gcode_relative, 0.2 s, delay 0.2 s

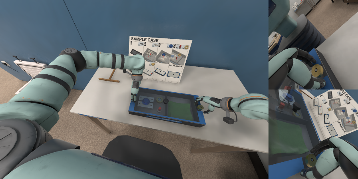R 416 -284 923, -2 -1 -100, 77 64 -2, 45, tips 12 10 104, 17 68 106, 4 68 106. L 400 103 923, 1 2 -100, 98 17 1, 45, tips 13 -11 104, 18 -69 106, 3 -68 106. Base. Head 14 49. Camera 113 18 1401, 57 16 -80, 25 -97 -2

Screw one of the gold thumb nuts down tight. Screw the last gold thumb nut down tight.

T1 G91 G1 X-0.1 Y0.7 Z0.3 A0.2 B0.0 C16.9 S44.9
T2 G91 G1 X-1.1 Y-0.6 Z0.3 A-0.1 B-0.6 C16.7 S45.5
